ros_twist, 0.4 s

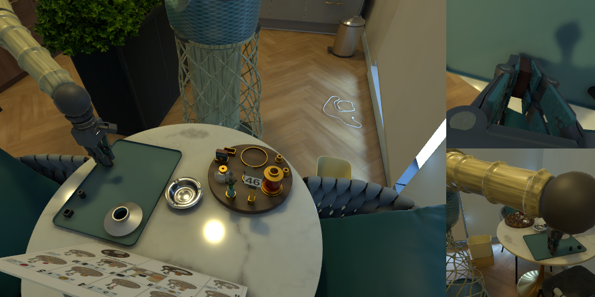R 517 -507 797, -1 0 -100, 88 -47 -1, 15. Camera 1169 -229 1431, -68 13 -72, 22 98 -3

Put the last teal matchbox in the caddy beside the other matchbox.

twist: {linear: {x: 0.001, y: 0.001, z: 0.028}, angular: {x: -0.02, y: 0.00, z: 0.00}}
gripper: {position: 0.010}
